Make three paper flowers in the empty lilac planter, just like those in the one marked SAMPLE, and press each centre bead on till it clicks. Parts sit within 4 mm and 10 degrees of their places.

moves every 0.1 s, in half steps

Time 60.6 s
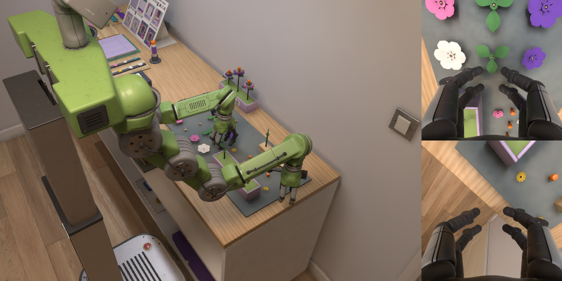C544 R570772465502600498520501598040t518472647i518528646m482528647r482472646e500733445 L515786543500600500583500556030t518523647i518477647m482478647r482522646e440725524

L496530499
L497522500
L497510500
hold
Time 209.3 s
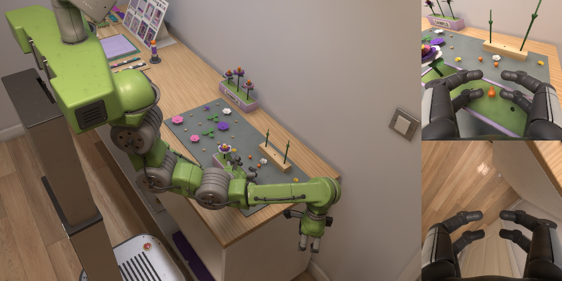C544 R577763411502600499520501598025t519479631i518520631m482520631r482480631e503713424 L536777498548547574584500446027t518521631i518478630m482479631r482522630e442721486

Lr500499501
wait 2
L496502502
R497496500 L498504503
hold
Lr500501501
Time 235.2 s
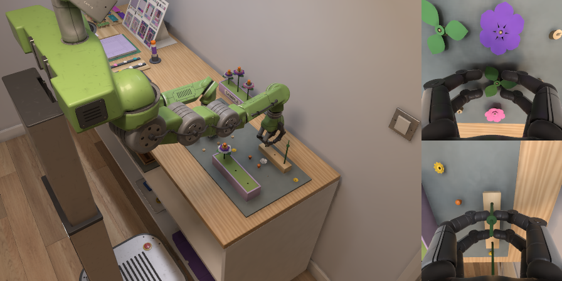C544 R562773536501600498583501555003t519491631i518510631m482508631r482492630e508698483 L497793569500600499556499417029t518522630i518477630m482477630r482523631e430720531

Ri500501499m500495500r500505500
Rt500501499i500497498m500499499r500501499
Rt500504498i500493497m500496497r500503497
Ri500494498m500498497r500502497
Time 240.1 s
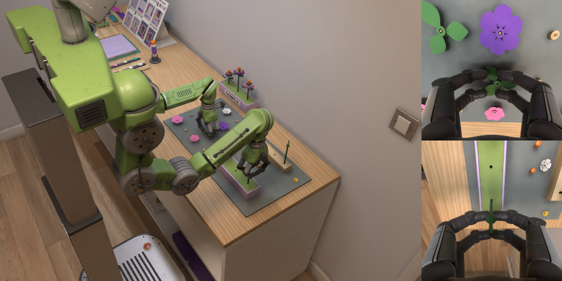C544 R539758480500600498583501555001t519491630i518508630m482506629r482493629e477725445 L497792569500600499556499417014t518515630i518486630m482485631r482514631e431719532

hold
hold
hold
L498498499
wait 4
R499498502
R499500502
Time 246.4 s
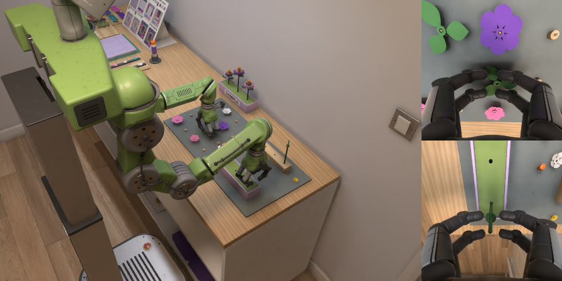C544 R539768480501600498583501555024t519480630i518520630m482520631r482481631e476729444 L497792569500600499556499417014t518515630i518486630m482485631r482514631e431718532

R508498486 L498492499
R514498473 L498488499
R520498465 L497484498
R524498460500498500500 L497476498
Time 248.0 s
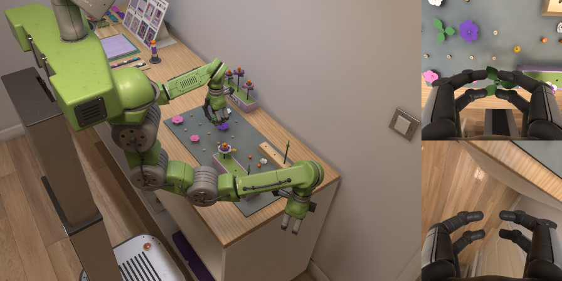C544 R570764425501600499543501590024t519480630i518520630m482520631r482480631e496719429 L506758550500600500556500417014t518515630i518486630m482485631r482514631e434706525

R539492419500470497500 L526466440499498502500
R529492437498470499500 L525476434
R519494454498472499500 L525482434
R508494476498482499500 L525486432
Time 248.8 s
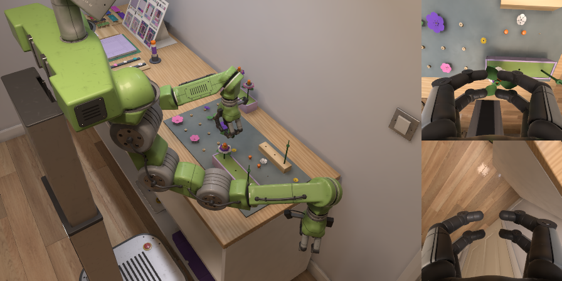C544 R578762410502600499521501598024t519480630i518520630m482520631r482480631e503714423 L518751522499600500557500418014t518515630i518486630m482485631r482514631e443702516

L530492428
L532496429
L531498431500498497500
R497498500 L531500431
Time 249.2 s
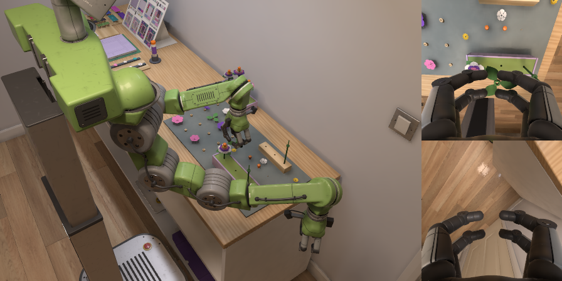C544 R578762410502600499521501598024t519480630i518520630m482520631r482480631e503714423 L525750508499600500557500418014t518515630i518486630m482485631r482514631e450700510

L532500429
L532502429498500499500
L531502434
L529502440
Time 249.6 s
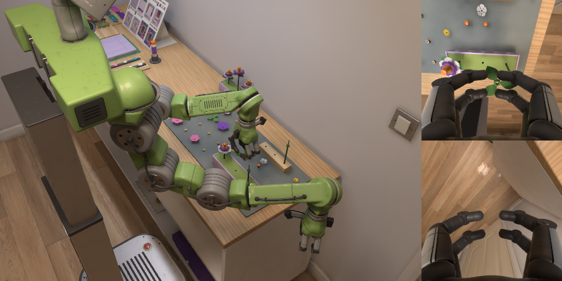C544 R578762410502600498521501598024t519480630i518520630m482520631r482480631e503714423 L532751493499600500558500418014t518515630i518486630m482485631r482514631e457697503

L525506449
L514514468
L504520488
L497516500
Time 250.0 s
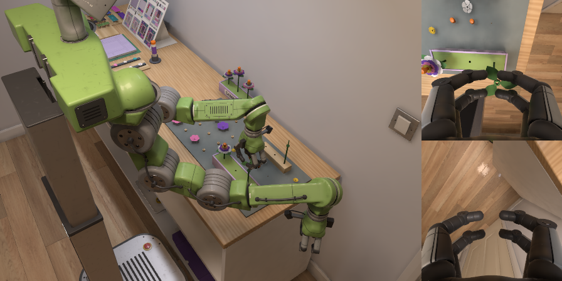C544 R578763410502600499521501598024t519480630i518520630m482520631r482480631e503714423 L536754485499600499557500418014t518515630i518486630m482486631r482514631e461696500

hold
hold
L497498500
hold
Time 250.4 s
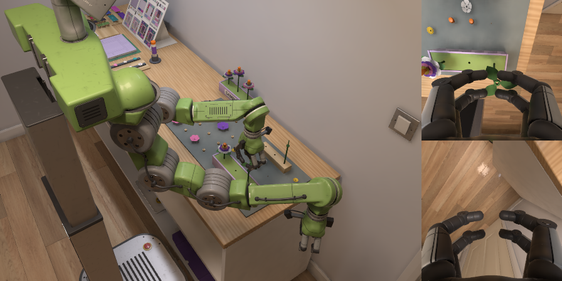C544 R578762410502600499521501598024t519480630i518520630m482520631r482480631e503714423 L536755486500600499558499418014t518515630i518486630m482486631r482514631e461697500

hold
hold
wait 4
R496498502 L496498502
hold
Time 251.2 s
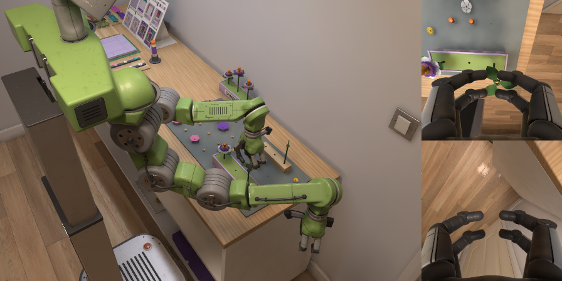C544 R578762410502600499521501598024t519480630i518520630m482520631r482480631e503714423 L536755486500600499557499418014t518515630i518486630m482486631r482514631e461697500

hold
hold
L493498502
L492500504
L491502506
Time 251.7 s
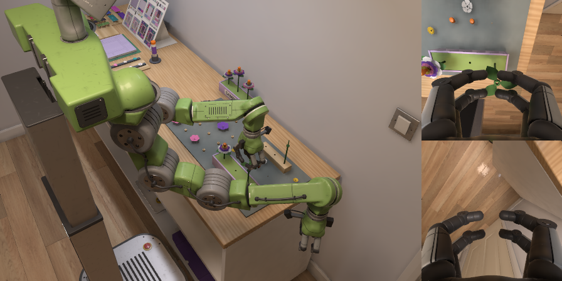C544 R578762410502600499521501598024t519480630i518520630m482520631r482480631e503714423 L536755486500600499557499418014t518515630i518486630m482486631r482514631e460698500

L491502506
hold
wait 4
L497498500
hold
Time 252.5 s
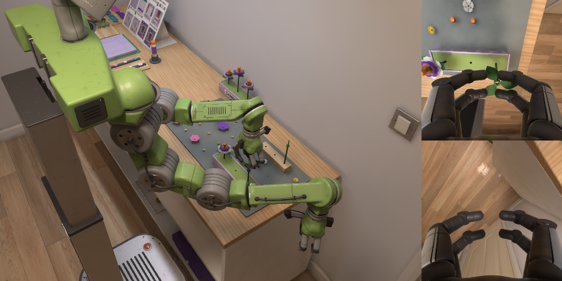C544 R578762410502600499521501598024t519480630i518520630m482520631r482480631e503714423 L535755487500600499557499418014t518515630i518486630m482486631r482514631e459698501

L497500500
L497502500
L497504500
L496504499
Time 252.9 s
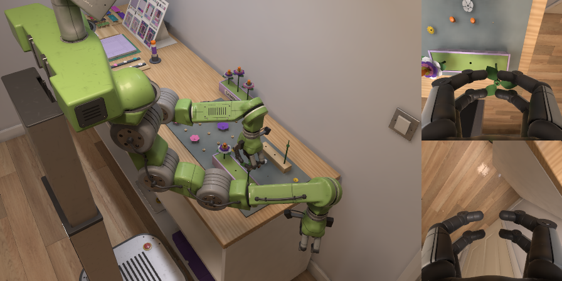C544 R578762410502600499521501598024t519480630i518520630m482520631r482480631e503714423 L535756487500600499558500418014t518515630i518486630m482486631r482514631e460698501

hold
hold
hold
L496502502
L497506500
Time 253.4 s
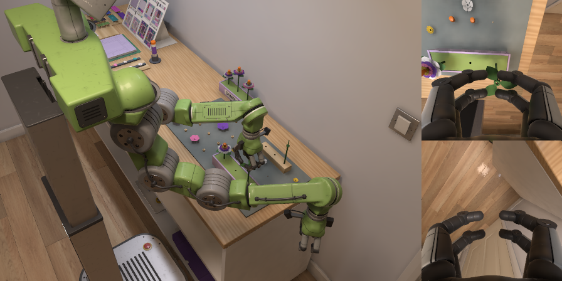C544 R578762410502600499521501598024t519480630i518520630m482520631r482480631e503714423 L535757487500600499557499418014t518515630i518486630m482486631r482514631e459699500

L498510499
L500512497
L500514497
L500514497
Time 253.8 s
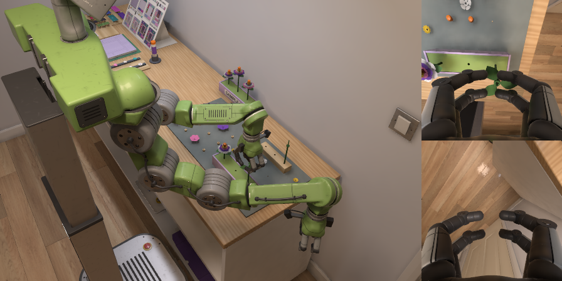C544 R578762410502600499521501598024t519480630i518520630m482520631r482480631e503714423 L536760486500600499557500418014t518515630i518486630m482486631r482514631e460700500

L498512499
L496512499
L497510500
L496506499
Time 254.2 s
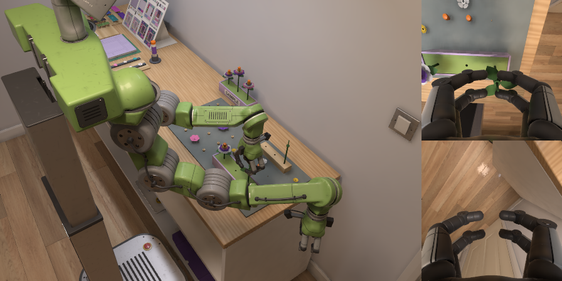C544 R578762410502600499521501598024t519480630i518520630m482520631r482480631e503714423 L536762486500600499557499418014t518515630i518486630m482486631r482514631e460700500

L497502500
hold
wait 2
Li500504498m500505497r500495498
L497500500
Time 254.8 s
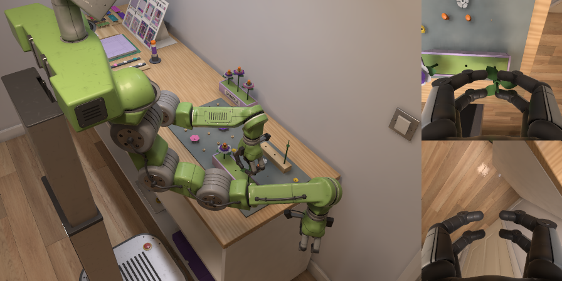C544 R578762410502600499521501598024t519480630i518520630m482520631r482480631e503714423 L536763486500600499558499418014t518515630i518486630m482486631r482514631e460701500

Lt500500499i500501499m500502499r500498499
Lt500503500i500496499m500497499r500504499
Lt500506501i500493501m500493500r500507500
Li500492501m500493500r500508500
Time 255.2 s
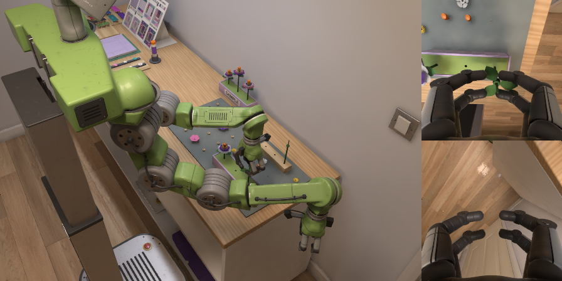C544 R578762410502600499521501598024t519480630i518520630m482520631r482480631e503714423 L536763486500600499558499418020t518518630i518483630m482483630r482516630e460701500

Li500494501m500494501
Lt500501500i500497500m500495500
Li500499500m500498500
Li500501500m500501500
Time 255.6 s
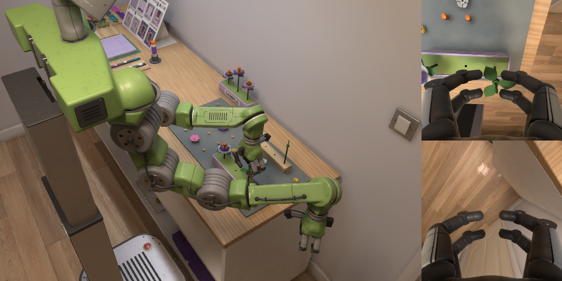C544 R578762410502600499521501598024t519480630i518520630m482520631r482480631e503714423 L536763486500600499558499418028t518521631i518478631m482478631r482522630e460701500

hold
hold
L494490501
L494480501
L496470499
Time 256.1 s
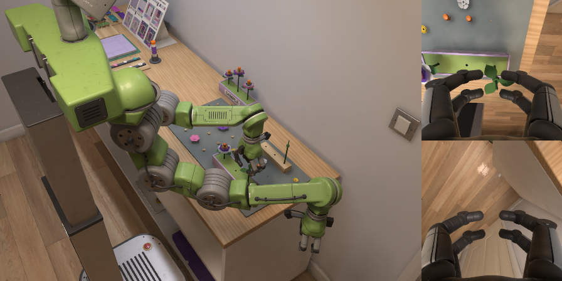C544 R578763410502600499521501598024t519480630i518520630m482520631r482480631e503714423 L536761486500600499558499418027t518521631i518478631m482479631r482522630e460700500

L497464500
L497460500
L494458505500498500500
L479460522
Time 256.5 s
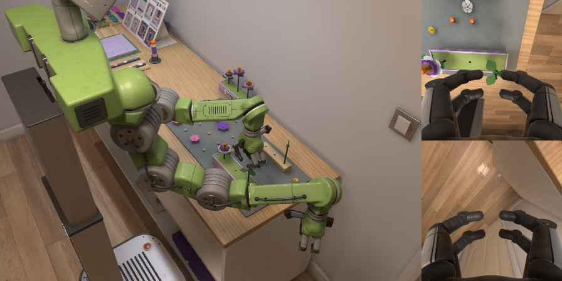C544 R578763410502600499521501598024t519480630i518520630m482520631r482480631e503714423 L536753486500600499558499419027t518521631i518478631m482479631r482522630e460697500

L465466544500496500500
R496496502 L449482567500492500500
L436494582502490501500t500501500i500499500m500499500r500501500
L430500590500488503500
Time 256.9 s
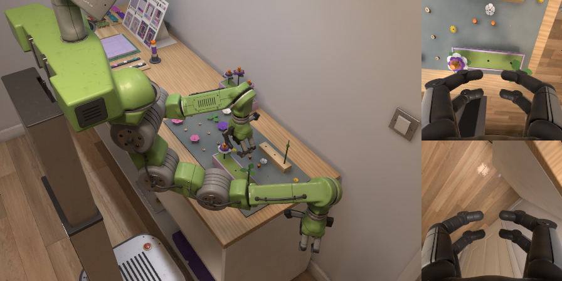C544 R578762410502600499521501598024t519480630i518520630m482520631r482480631e503714423 L525749500501600499562499422028t518522631i518478631m482478631r482522630e451701506

L433500589500488503500t500502500i500498500m500498500r500502500
L434502588500490503500i500498500m500498500
L434504588500490503500t500502500i500498500m500498500r500502500
L432504587500488503500t500502500i500498500m500498500r500502500
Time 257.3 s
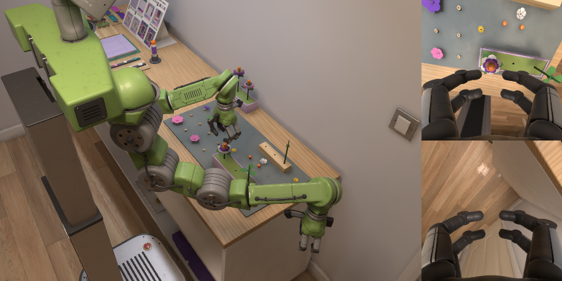C544 R578762410502600499521501598024t519480630i518520630m482520631r482480631e503714423 L512750518501600498568498427032t518524631i518476631m482476631r482524630e438705514

Re497492500 L433506585502488501500t500502500i500498500m500498500
L435510586502490501500t500502500i500498500m500498500r500502500
L436518587500490503500t500502500i500498500m500498500r500502500
L436526587500488503500t500502500i500498500m500498500r500502500
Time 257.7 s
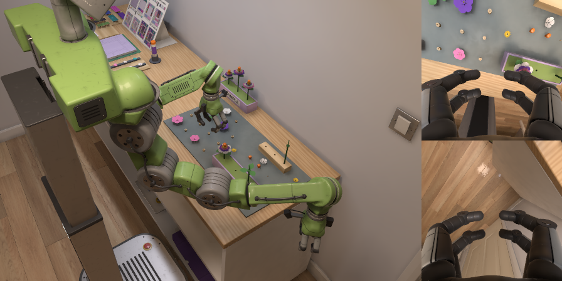C544 R578762410502600499521501598024t519480630i518520630m482520631r482480631e503713423 L500752535501600498574498433037t518526631i518474631m482474631r482526630e428707519

L435532586502488501500m500498500r500502500
L436534585502490501500t500502500i500498500m500498500r500502500
L436534585502490501500r500502500
L434536583502488501500
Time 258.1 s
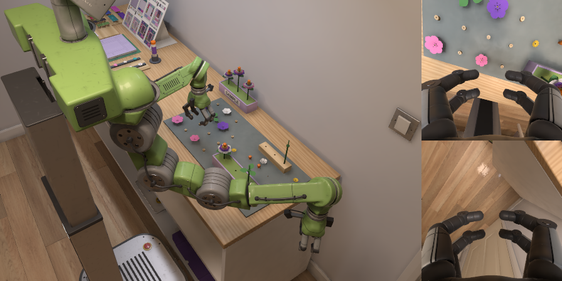C544 R578762410502600499521501598024t519480630i518520630m482520631r482480631e503713423 L487759553501600499579499439041t518528631i518472631m482472631r482529631e419711522

L436538582502488501500
L437538583502490501500
L437538583502490501500
L436538585502490501500
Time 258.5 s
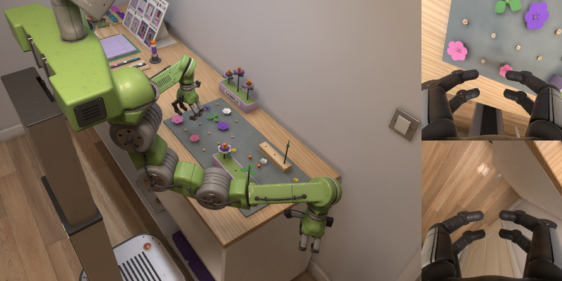C544 R578762410502600499521501598024t519480630i518520630m482520631r482480631e503713423 L474767570500600498583499445041t518529631i518472631m482472631r482529631e414715524

L437538583502490501500
L441546578
L445556572
L457564555501498498500
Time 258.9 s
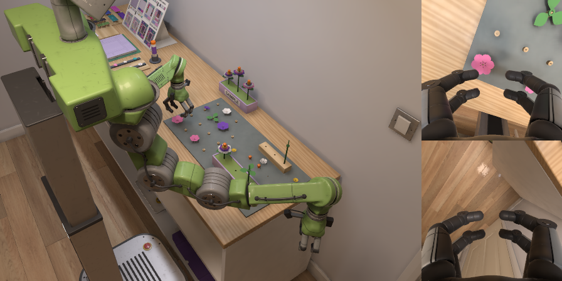C544 R578762410502600499521501598024t519480630i518520630m482520631r482480631e503713423 L463778585500600498585499448041t518529631i518471631m482472631r482529631e412718529

L472566539
L488560521503500500500
L497548508
L498532499
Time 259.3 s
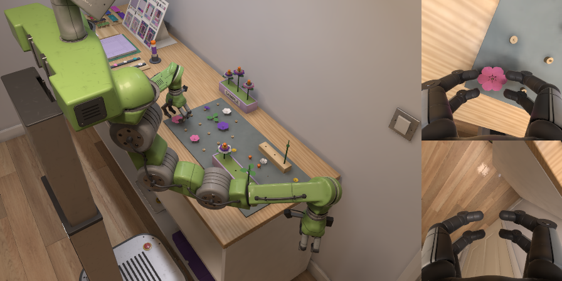C544 R578762410502600498521501598024t519480630i518520630m482520631r482480631e503713423 L461789589500600499586499448041t518529631i518471631m482472631r482529631e412722531

L500518497
L498508499
L498504499
hold
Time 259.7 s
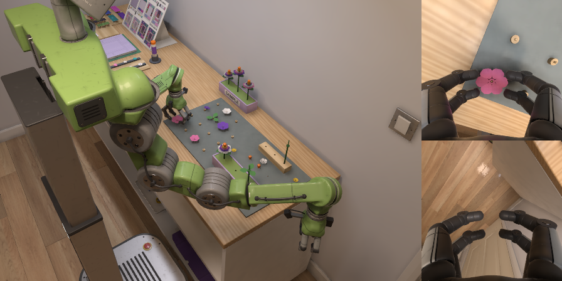C544 R578762410502600499521501598024t519480630i518520630m482520631r482480631e503713423 L461791589500600499586500448041t518529631i518471631m482472631r482529631e411723530

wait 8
L498500499
hold
hold
hold
L497502500t500498500i500502500m500501500r500498500
hold
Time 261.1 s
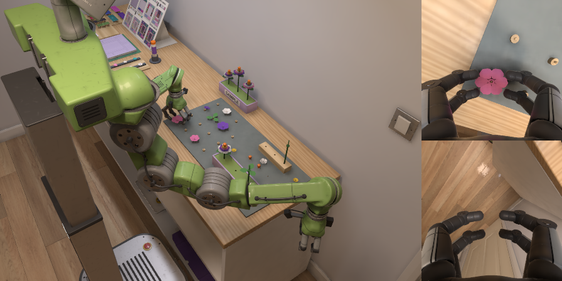C544 R578762410502600499521501598024t519480630i518520630m482520631r482480631e503713423 L461792589500600499586500448040t518528631i518472631m482472631r482528631e411723530

L498502499
hold
Lt500496500i500505500m500505500r500495500
hold
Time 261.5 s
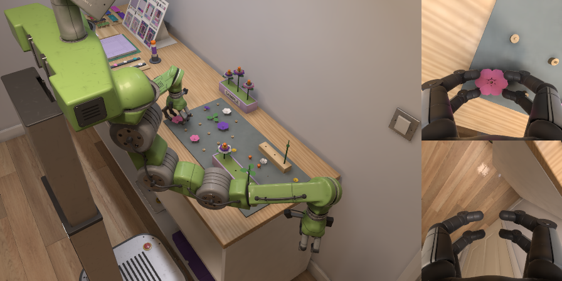C544 R578762410502600499521501598024t519480630i518520630m482520631r482480631e503713423 L461792589500600500586500448034t518525631i518475631m482474631r482525631e411723530

Li500501500m500505500r500495500
Lt500501500i500502499m500502499r500499500
L497502500t500500499i500504498m500504498r500498499
hold
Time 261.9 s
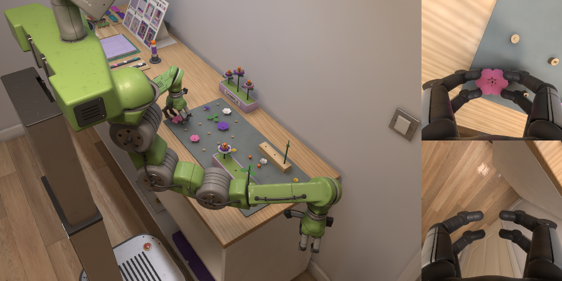C544 R578762410502600499521501598024t519480630i518520630m482520631r482480631e503713423 L461792589500600499586500448033t518525630i518476630m482476630r482523630e411723530

Lm500503499
Lm500501500
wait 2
L498500499
L498498499i500502500
L498496499
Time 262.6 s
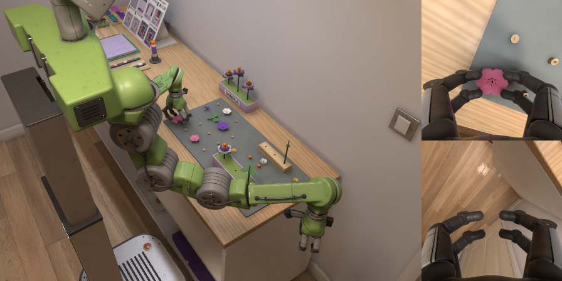C544 R578762410502600498521501598024t519480630i518520630m482520631r482480631e503713423 L461791589500600499586500448032t518524630i518477630m482477630r482523630e411723530

L497494500m500502499
hold
hold
Li500502499
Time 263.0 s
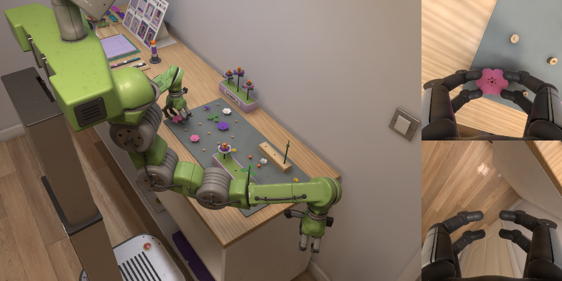C544 R578762410502600499521501598024t519480630i518520630m482520631r482480631e503713423 L461791589500600499586500448032t518525630i518477630m482477630r482523630e411723530

hold
hold
L498496499
L498492499
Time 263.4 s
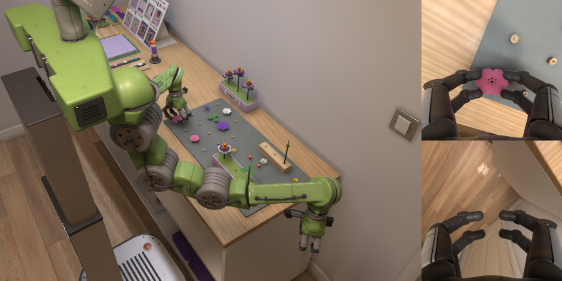C544 R578762410502600498521501598024t519480630i518520630m482520631r482480631e503713423 L461791589500600499586500448032t518525630i518477630m482477630r482523630e411723530

L498488499
L499484502
L499476502
L500466500
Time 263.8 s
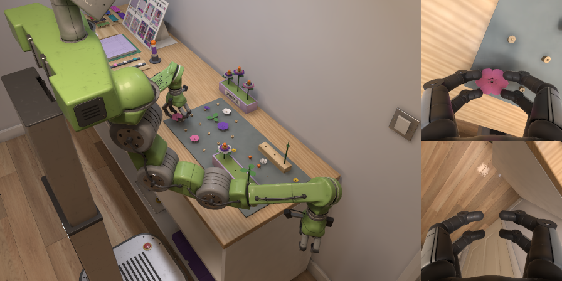C544 R578762410502600499521501598024t519480630i518520630m482520631r482480631e503713423 L461787589500600500586500448032t518525630i518477630m482477630r482523630e411722530

L505452489
L512442477
L523442458499498502500
L535448441
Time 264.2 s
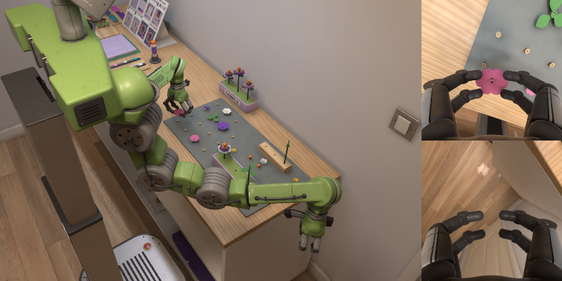C544 R578762410502600498521501598024t519480630i518520630m482520631r482480631e503713423 L465776583500600500586500449032t518525630i518477630m482477630r482523630e411719528

L544452433500496500500t500498499i500504499m500503499r500496499
L547454433
L545454434497498500500
L546454437497498500500m500503499
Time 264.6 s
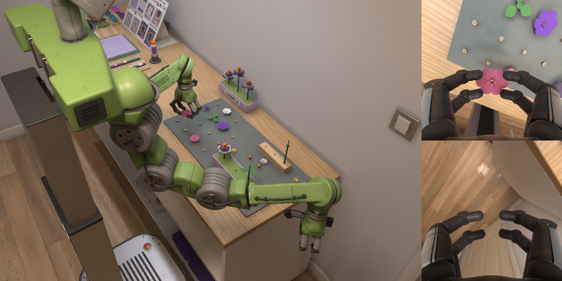C544 R578762410502600499521501598024t519480630i518520630m482520631r482480631e503713423 L475766569500600500587500450031t518524630i518478630m482478630r482523630e413716525

L546454437t500498500
L547454435498498499500
L547456435498496499500
L547462435
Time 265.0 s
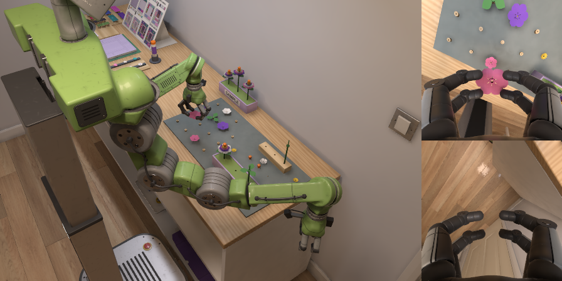C544 R578762410502600498521501598024t519480630i518520630m482520631r482480631e503713423 L485757556500600500588500452031t518524630i518478630m482478630r482523630e417712523

L547470433498498499500
L547480428498498499500
L549484426498496499500
L551486426
